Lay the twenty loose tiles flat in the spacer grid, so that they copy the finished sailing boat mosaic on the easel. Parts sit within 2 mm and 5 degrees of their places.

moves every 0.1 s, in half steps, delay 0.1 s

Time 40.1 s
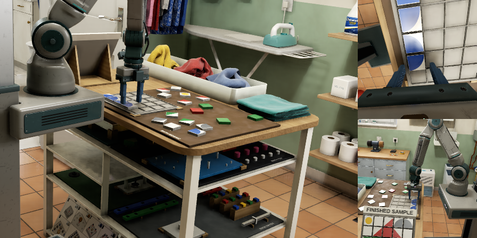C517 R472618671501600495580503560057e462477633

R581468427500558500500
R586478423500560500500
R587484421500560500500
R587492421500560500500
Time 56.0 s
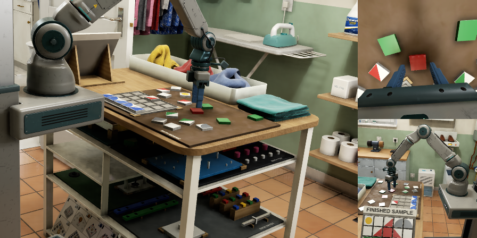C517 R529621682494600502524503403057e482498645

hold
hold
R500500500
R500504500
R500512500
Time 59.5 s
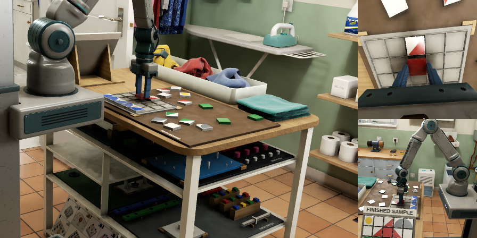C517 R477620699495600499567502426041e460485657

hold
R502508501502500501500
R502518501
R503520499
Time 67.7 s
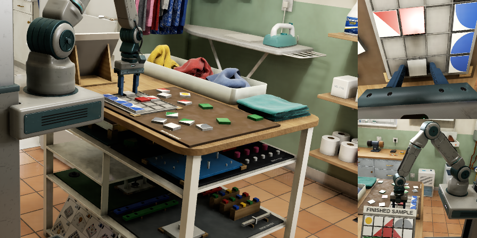C517 R462624718499600505427503432057e442488677

R522466517500502500500
R545456537
R567458558
R578472570
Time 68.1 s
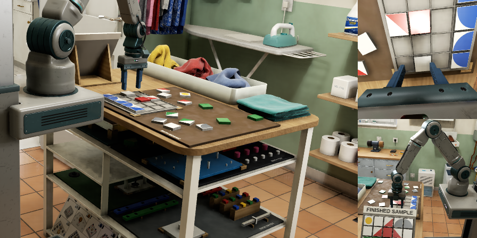C517 R467618722499600505426503433057e442487675

R584488576498502499500
R587500578
R582514575501502498500
R577530569
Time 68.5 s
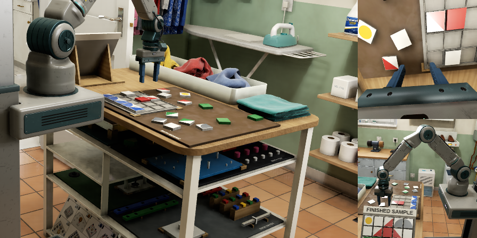C517 R485615738499600504426502433057e451499683

R558538554
R535538533
R514526515
R503512502
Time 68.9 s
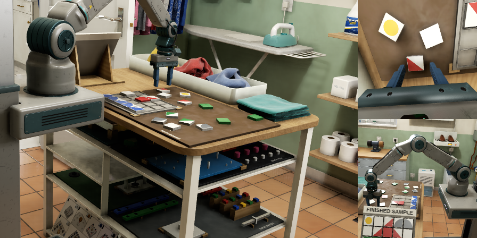C517 R495621748499600505425503434057e456509688

hold
hold
R500500500
R500504500
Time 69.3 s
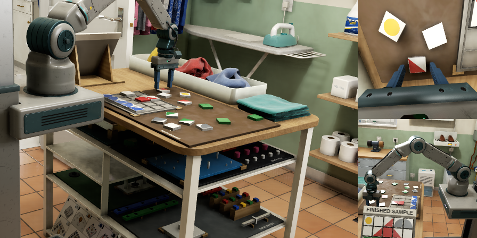C517 R496622748500600505425503434057e456510689

R501512498
R501516498
R501514498502502501500
hold
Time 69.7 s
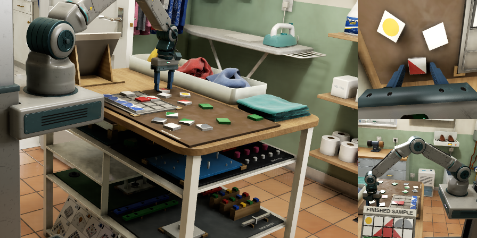C517 R496625748500600505425503434057e457511689

hold
R500500500
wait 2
R500500500500500500480
hold
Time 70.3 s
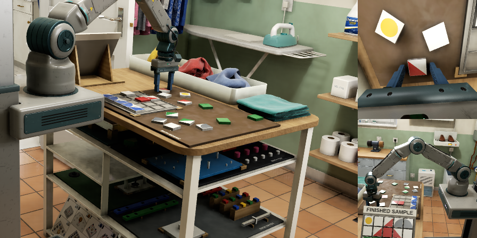C517 R496625748499600506425503434054e457511689

hold
hold
R499494497500494500495
R496482495498486499500
R492470487498466499500
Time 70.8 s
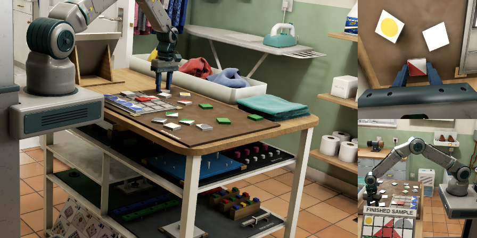C517 R496625747499600506426503432041e457510688

R486466481500440500500
R483468472499422502500
R478472468499414502500e516464458
R476478467500414500500e516466458
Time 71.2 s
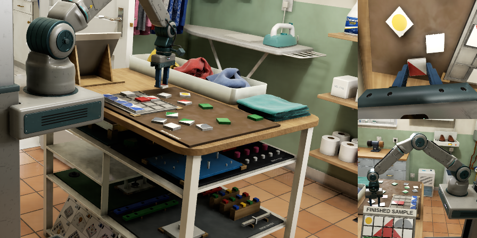C517 R493618743497600504461503408041e458503682

R476482464500414500500e515468460
R477486463500414500500
R475488462499414502500
R475490462497414501500
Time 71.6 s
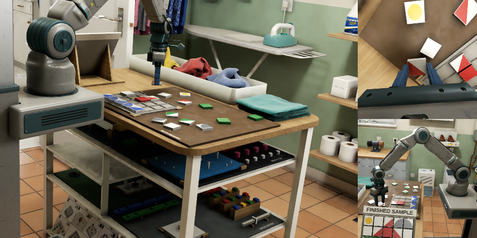C517 R488615736495600503522503402041e461497673

R475490462498414499500
R474494463500414500500
R475494462500414500500
R475498462499414502500
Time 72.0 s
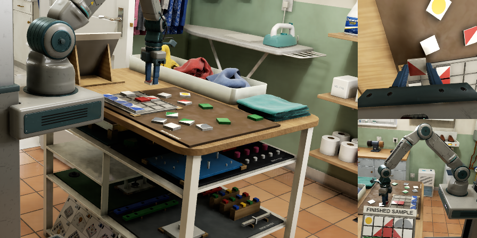C517 R483613729495600499568503427041e462493668

R475498462499414502500e519488462
R475500462499414502500e520492463
R475502462500414500500e516492465
R472506462500414500500e514494468
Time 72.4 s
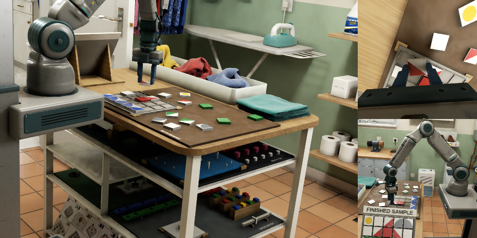C517 R478613719496600496599503487041e466490659

R472508462500414500500e516496470
R474512463500414500500
R477516463500414500500
R480522469499430502500
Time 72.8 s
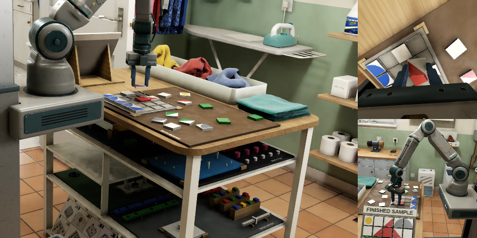C517 R473615712500600495589503546041e469489653

R487528479499460502500
R493524488500486500500
R496514495500496500500
hold
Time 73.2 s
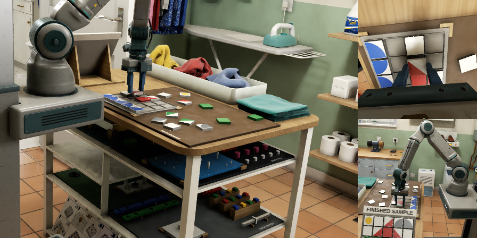C517 R471620708501600495574503568041e471491653

hold
hold
R502510501
R502518501
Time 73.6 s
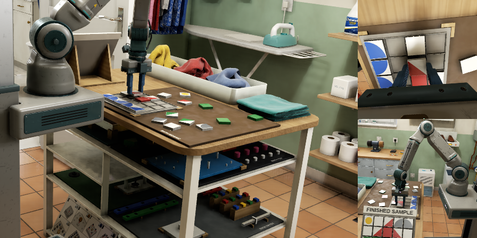C517 R470620708501600495573503568041e471491653

R500520500
R500514500501502498500
R500508500
hold
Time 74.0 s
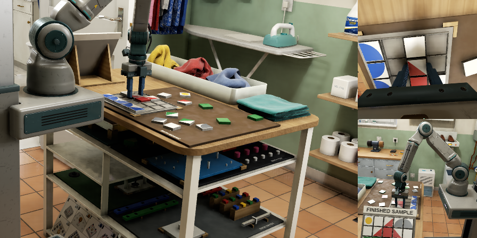C517 R471624708501600495574503567041e472493656

hold
R500502500500500500516
hold
hold
hold
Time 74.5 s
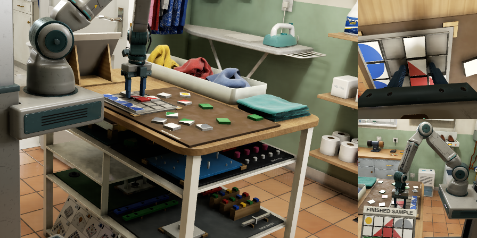C517 R471624708501600495574503567057e472493656

R501492498
R506482499500504500500
R520468499500520500500
R545458501500544500500
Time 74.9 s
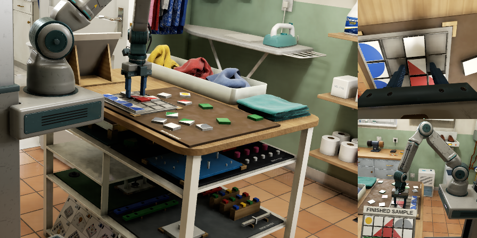C517 R471623708501600495575503567057e471492655

R571458502500564500500
R589468500500576500500
R597480500500580500500e519508486
R602490499500580500500e524518492
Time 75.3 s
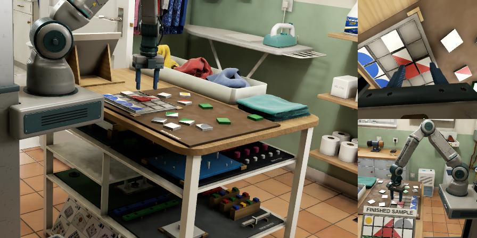C517 R486614708499600495597503525057e472490650

R605500498500580500500
R605510498500580500500
R598520501500578500500
R588534502501572498500
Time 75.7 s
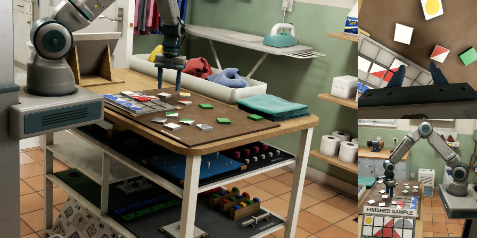C517 R506615708496600496595503469057e478496651

R565538500501554498500
R536536500501528498500
R514524500
hold
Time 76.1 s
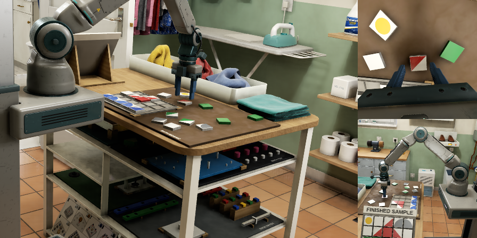C517 R518622708495600498581503441057e482503655

R500502500500500500500
hold
hold
R500506500
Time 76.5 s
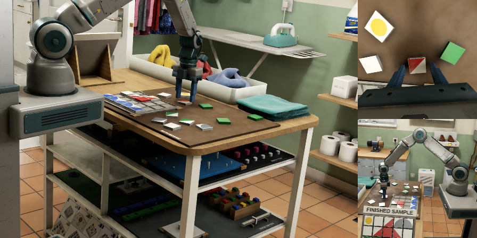C517 R518623708495600498580503441057e482503655

R498512499
R498514499
R500510500
hold
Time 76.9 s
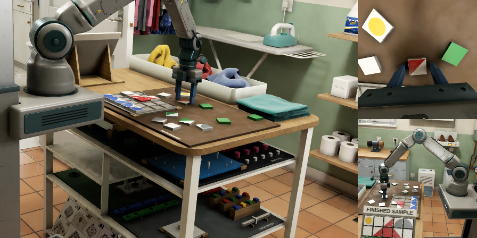C517 R518625708495600498581503441057e482504655

R500502500
hold
hold
R500500500500500500480
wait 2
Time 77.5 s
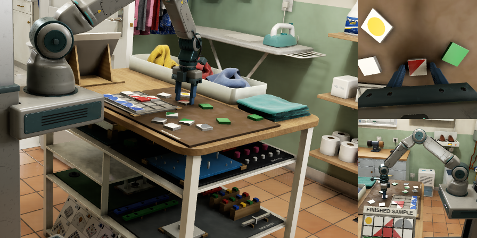C517 R518625708495600498581503441057e482504656

hold
R497492498500496500500
R493478496500488500495
R480464487500466500500
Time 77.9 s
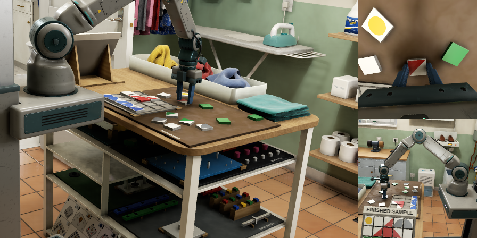C517 R517624708495600498582503442041e482504655

R456456475500438500500
R438460467500420500500
R428468464500412500500e483456450
R426480460499412502500e485464451
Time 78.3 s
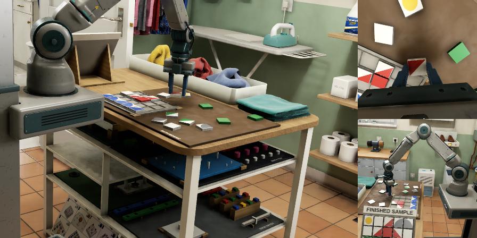C517 R506616702497600496600502491041e478494646

R424490458499412502500e486470457
R421500459499412502500e486476464
R423512460500410500500e492482473
R439522466500426500500e498494484
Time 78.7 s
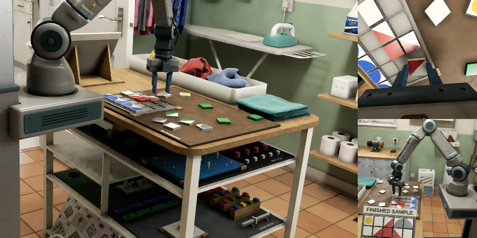C517 R491616693500600495586503551041e475489639

R461528479500456500500e506504499
R480526491499482502500
hold
hold
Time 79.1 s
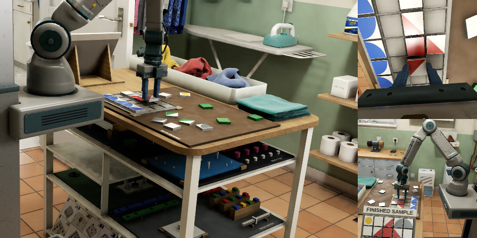C517 R486620690501600494573503568041e476489639

hold
hold
R501510498
R501520498
R500522500
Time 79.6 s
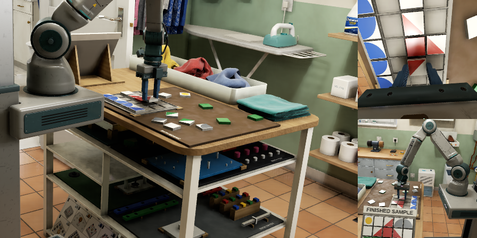C517 R486621690501600494573503568041e476490639

R500514500501502498500
R500506500
hold
hold
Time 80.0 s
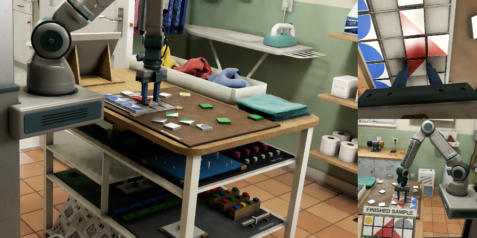C517 R486624690501600495574502567041e477491641

R501502498500500500516
hold
hold
hold
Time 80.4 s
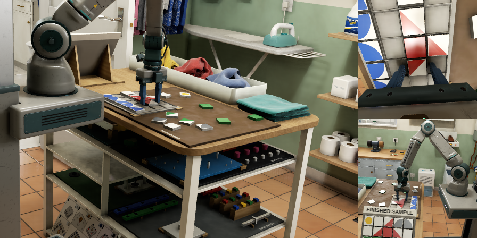C517 R486624690501600495574503567057e477491641

R500496500
R501486498
R504474491500506500500
R512458467500526500500
R521450440500546500500
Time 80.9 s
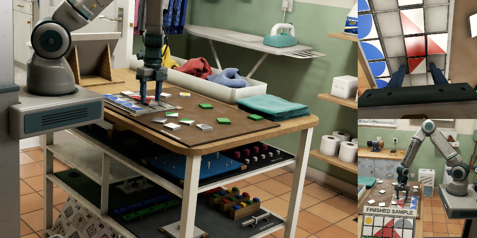C517 R487621689501600495576502565057e475488637

R530454416500560500500
R534466403499566502500
R538480398499568502500
R540488394500570500500
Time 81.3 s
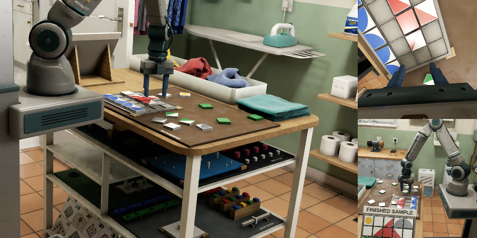C517 R492613674499600495594503534057e469481628

R538496393500568500500
R538502393500568500500
R538510393500568500500
R537520395500568500500e508508460
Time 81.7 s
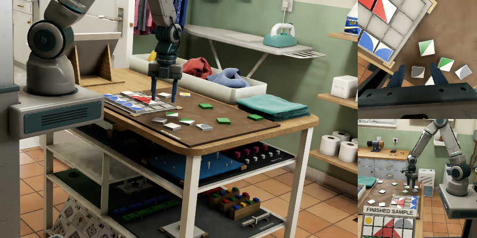C517 R500612650496600497598503479057e465478617

R534534407500562500500e522518467
R529544421500554500500e532524478
R519542450498532499500e533524491
R510534475498512499500e527520499
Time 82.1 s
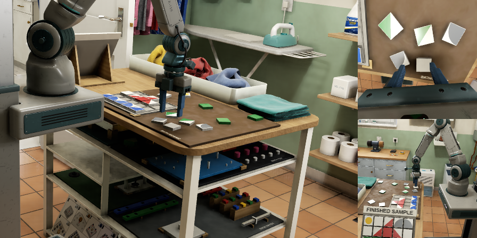C517 R507619632495600499581503441057e470482611

R503520492e515512503
Re505504503
hold
hold
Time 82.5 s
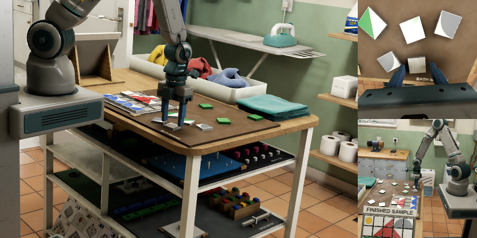C517 R507622630495600498580503440057e472484612

hold
R500506500499500502500
R500514500
R500516500
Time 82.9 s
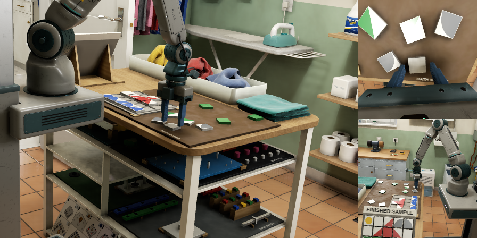C517 R507623630495600498580503440057e473484612

R500510500
hold
R500502500
hold
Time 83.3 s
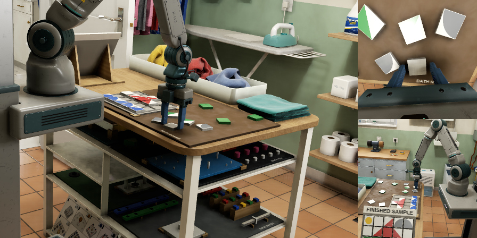C517 R507625630495600498580503440057e474485613

hold
R500500500500500500480
hold
hold
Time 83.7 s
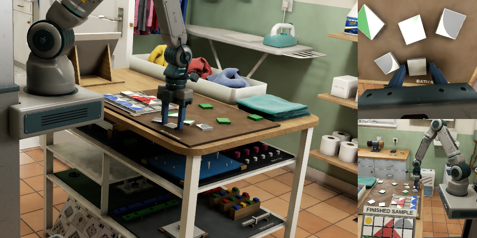C517 R507625631495600498580503440041e474485613

R500500500
R499498502
R499486504500498500495
R497472512501490498500
R491456535501468498500
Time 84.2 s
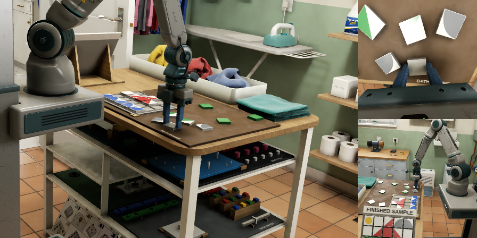C517 R507623631495600498581503441041e472484612

R484448559500444500500
R479452585499428502500
R472464599500422500500
R469476607500418500500
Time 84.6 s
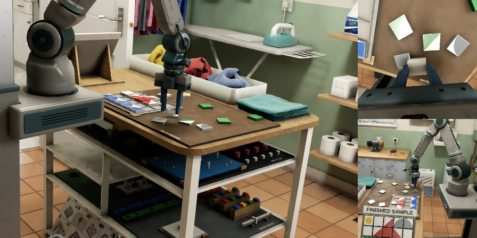C517 R504615641496600496595503470041e468480614

R466486607500418500500
R468498609502418501500
R469508607502420501500
R472522599500424500500
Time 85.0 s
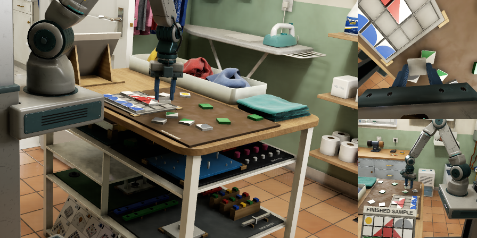C517 R497612666499600495594503535041e470482623

R476532585500434500500
R484536556500458500500e537538535
R494532527e526528522
R499518509
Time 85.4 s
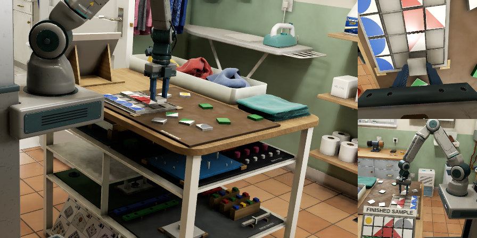C517 R494617680501600494574503567041e476488630

R501506503
R500500500500500500500
hold
hold
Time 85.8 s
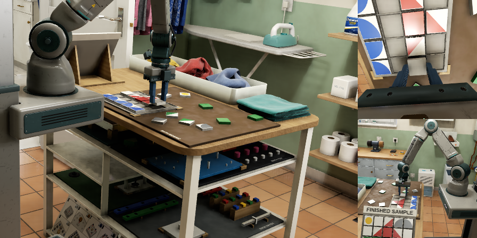C517 R493620681501600494574503568041e478489631

R501510498
R501520498502500501500
R503520499
R502514501
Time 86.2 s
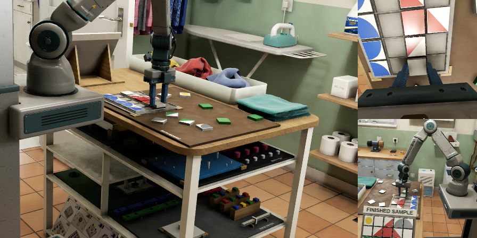C517 R494623681500600495574503568041e480491632

R500506500
hold
hold
R500500500500500500516
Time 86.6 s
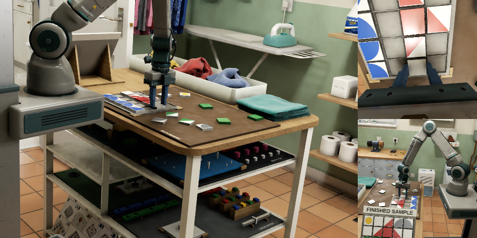C517 R494624681501600495573503568041e480492632

hold
hold
hold
R501494498500498500500
R503480495
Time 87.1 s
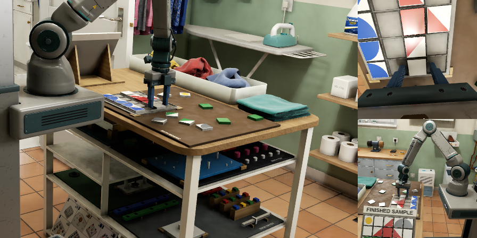C517 R494624681501600495573503568057e480492632

R516466480498492499500
R535458456498482499500
R550462433500474500500
R562472416500472500500
